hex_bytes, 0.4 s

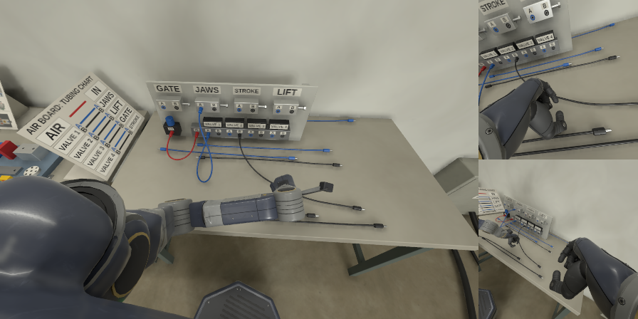R 573 242 49, -40 90 19, -13 -26 96, 10, tips 17 29 106, 18 64 108, 6 44 74, -10 40 66, -21 39 59. L 186 592 333, 36 93 7, 16 1 -99, 9, tips 17 -30 106, 18 -64 108, 6 -44 74, -10 -40 66, -22 -39 60. Base. Head 24 50. Camera 1513, 0 77 64, 100 0 0

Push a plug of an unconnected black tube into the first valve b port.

800800800800800800E6E800800800800800800800800800800800800800800800995A909C47087DEA39E69800800800800800800800800800800800800800800800800800800800800
